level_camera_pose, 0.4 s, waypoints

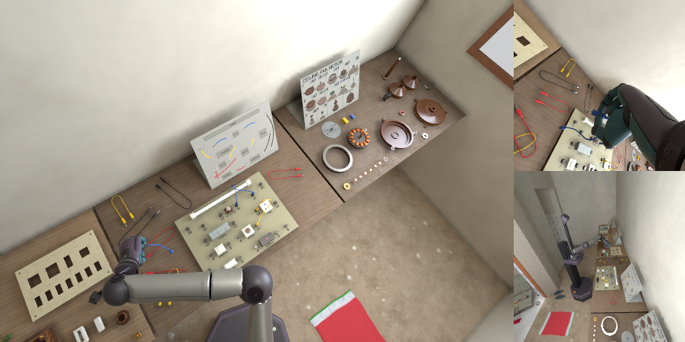R -297 1008 131, 28 94 18, -54 0 84, 0, tips 18 35 106, 19 56 108, 7 45 62, -10 43 56, -22 42 51. Base. Camera 1323, 8 91 40, 100 -9 0
R426752283528594518446500584000t500500500i500500500m500500500r500500500l500500500 B500500500

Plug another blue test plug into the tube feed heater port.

R426752283529594518446500584000t500505498i501494497
